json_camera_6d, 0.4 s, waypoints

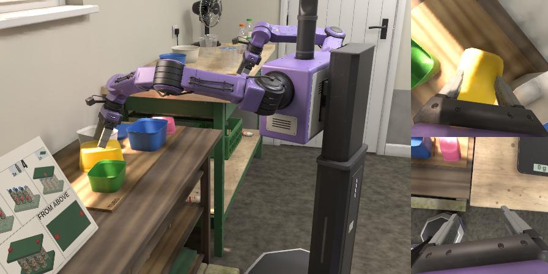R 155 -268 1938, -38 80 47, 2 -50 87, 94. L -383 13 1597, -37 91 16, -41 -32 85, 70. Base. Camera 1411, -1 -94 -35
{"right": {"position": [0.155, -0.268, 1.938], "rotation": [-0.923, -0.342, -0.175, 0.021, -0.500, 0.866], "gripper": 0.094}, "left": {"position": [-0.383, 0.013, 1.597], "rotation": [-0.830, -0.251, -0.498, -0.415, -0.320, 0.852], "gripper": 0.070}, "base": [0.000, 0.000, 0.000]}

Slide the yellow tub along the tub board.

{"right": {"position": [0.155, -0.267, 1.938], "rotation": [-0.923, -0.342, -0.175, 0.021, -0.500, 0.866], "gripper": 0.094}, "left": {"position": [-0.328, 0.014, 1.603], "rotation": [-0.792, -0.216, -0.572, -0.504, -0.299, 0.810], "gripper": 0.070}, "base": [0.000, 0.000, 0.000]}
